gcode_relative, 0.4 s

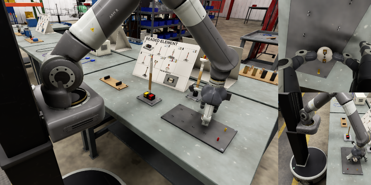R 572 -280 34, 0 0 -100, 91 40 0, 37, tips 0 -31 158, 30 102 174, 0 29 160, -30 97 175. Camera -52 -535 504, 56 66 -50, 77 -64 2

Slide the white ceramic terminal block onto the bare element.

G91 G1 X0.0 Y0.1 Z3.3 A0.0 B0.0 C0.0 S22.5
M100 (ring) 0.0 -2.0 0.9
